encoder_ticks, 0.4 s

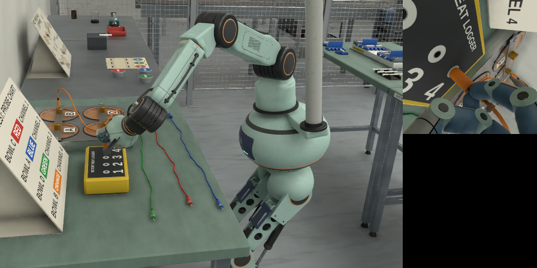R joints -38 53 68 -60 78 128, 570 220 86, 39 -71 -59, 28 -52 81, 14, tips 0 28 101, 6 6 143, -7 6 143. Torso joints 266. Base. Camera 641 1574 689, -24 -89 -39, -97 24 5
1610,2655,2817,1366,2933,3502,14,0,28,101,6,6,143,-7,6,143,266,0,0,2048

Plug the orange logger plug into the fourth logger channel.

1617,2650,2820,1368,2927,3495,15,0,28,101,-9,-3,133,8,-3,133,265,0,0,2048
